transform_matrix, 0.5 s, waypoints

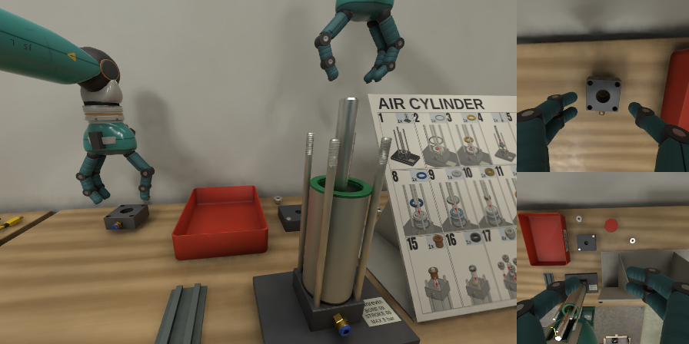R 552 -236 299, 1 1 -100, 2 -100 -1, 60, tips 0 -39 137, 12 38 139, -12 38 139. L 624 211 74, 0 0 -100, -10 -99 0, 71, tips 0 45 145, 12 -43 147, -12 -44 146. Base. Head -9 17. Camera 201 -14 241, 94 -14 -30, -15 -99 0
right matrix: 1.000 0.016 0.007 0.552 0.016 -1.000 0.011 -0.236 0.007 -0.011 -1.000 0.299; gripper: 0.060; thumb: 0.000 -0.039 0.137; index: 0.012 0.038 0.139; middle: -0.012 0.038 0.139
left matrix: 0.995 -0.103 0.001 0.624 -0.103 -0.995 -0.003 0.211 0.002 0.002 -1.000 0.074; gripper: 0.071; thumb: 0.000 0.045 0.145; index: 0.012 -0.043 0.147; middle: -0.012 -0.044 0.146
base: 0.000 0.000 0.000
head: -0.151 0.300

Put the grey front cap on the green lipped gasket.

right matrix: 1.000 0.016 0.011 0.565 0.016 -1.000 0.008 -0.248 0.011 -0.007 -1.000 0.299; thumb: 0.000 -0.038 0.137; index: 0.012 0.039 0.139; middle: -0.012 0.037 0.138
left matrix: 0.994 -0.110 0.007 0.625 -0.110 -0.994 -0.002 0.210 0.007 0.001 -1.000 0.063; gripper: 0.072; index: 0.012 -0.044 0.147
head: -0.153 0.300
